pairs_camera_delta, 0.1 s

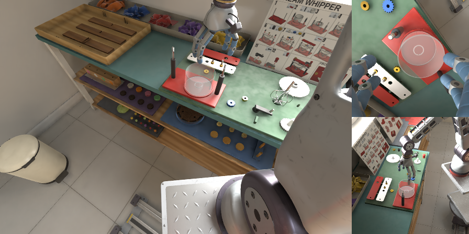R 129 -224 552, 0 55 83, -93 30 -20, 99, tips 18 -58 147, 18 57 147, -18 57 147, -18 -57 147. Head -5 56. Camera 534, 0 -55 -83

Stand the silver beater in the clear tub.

position x=+44 y=-5 z=-24 rotation rx=-0.3 ry=-0.8 rz=-1.3 grip=-14 thumb thumb_x=+0 thumb_y=+5 thumb_z=+0 index index_x=+0 index_y=-11 index_z=+0 middle middle_x=+0 middle_y=-11 middle_z=+0 ring ring_x=+0 ring_y=+11 ring_z=+0
